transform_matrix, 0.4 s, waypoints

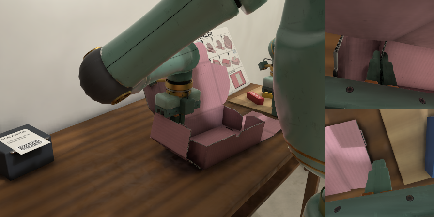R 396 -185 33, 0 0 -100, 15 -99 0, 0. L 368 203 57, 3 1 -100, 15 -99 -1, 2. Base. Camera -317 619 463, 81 -44 -38, -48 -88 0
right matrix: 0.989 0.150 -0.003 0.396 0.150 -0.989 -0.002 -0.185 -0.003 0.002 -1.000 0.033; gripper: 0.000
left matrix: 0.988 0.151 0.027 0.368 0.151 -0.989 0.010 0.203 0.028 -0.005 -1.000 0.057; gripper: 0.002
base: 0.000 0.000 0.000

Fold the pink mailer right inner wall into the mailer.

right matrix: 0.989 0.150 -0.003 0.396 0.150 -0.989 -0.002 -0.185 -0.004 0.002 -1.000 0.033
left matrix: 0.987 0.151 0.056 0.366 0.150 -0.989 0.012 0.202 0.058 -0.004 -0.998 0.050; gripper: 0.000
